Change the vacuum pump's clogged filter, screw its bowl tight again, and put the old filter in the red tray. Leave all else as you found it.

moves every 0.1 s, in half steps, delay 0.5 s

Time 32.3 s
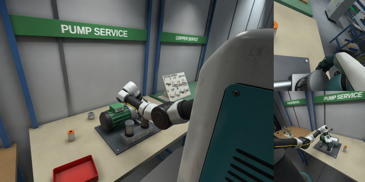C520 R519614442500600500599500512054t515510624i523578626m506580625r490540566l478539559e533568369

R501498496502382500500t501533492i498482496m500483495r500500497
R503498496502382500500l501500498
R503498496500382500500r500500497l500500498
R502498498500382500500
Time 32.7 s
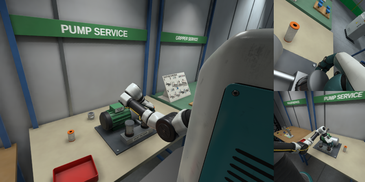C520 R519614442499600499580501561049t516513624i524577626m506578625r490540564l479539558e540580359

R502498498502382500500r500501497l500500498
R504498499502382500500
R504498499500384500500m499484496r500501498l500501498
R504498499500386500500
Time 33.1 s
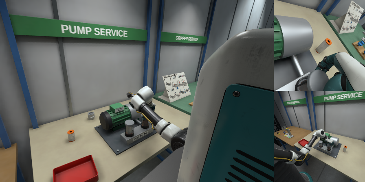C520 R518614442500600499511501599049t517513624i524577625m507577625r490540561l479540555e556590352

R504498501498388502500
R506500501498388502500t498532492r500501499l500501499
R505500503498388502500
R505500503500388500500
